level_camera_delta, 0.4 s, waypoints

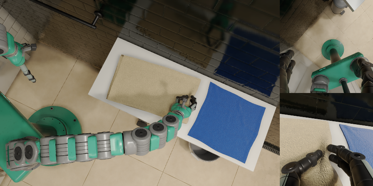R 247 1134 200, 50 61 62, 86 -25 -45, 10, tips 0 -16 146, 12 10 147, -12 12 147. L -462 927 315, 0 100 0, 28 0 -96, 126, tips 0 75 145, 12 -74 147, -12 -74 147. Camera 2175, 0 98 20, 100 0 0

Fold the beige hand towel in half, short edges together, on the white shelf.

R501500500498501496490t500503500i500492500m500492500 L500500500
